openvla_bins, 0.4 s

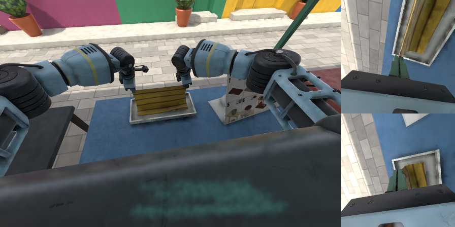R 96 -165 674, 23 36 90, 16 90 -40, 2. L -209 -132 644, -8 41 91, 16 91 -39, 2. Base. Camera 597, 0 -56 -83

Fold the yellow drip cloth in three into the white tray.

126 135 156 130 128 127 1 127 134 156 132 128 127 0 128 128 128
